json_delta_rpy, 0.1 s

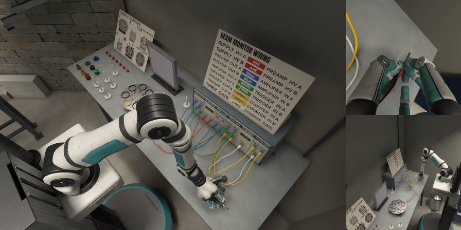R 429 -381 48, 13 -71 -70, -98 4 -22, 9, tips 0 -12 143, 9 -4 142, 5 8 141, -5 15 144, -12 -8 144. Base. Camera 186 -435 1064, 34 46 -82, 74 -67 -7

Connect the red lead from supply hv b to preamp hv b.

{"arm": {"position": {"x": 6.1, "y": 2.3, "z": 14.4}, "rotation": {"roll": 0.1, "pitch": -0.5, "yaw": 2.5}, "grip": 0.00}}
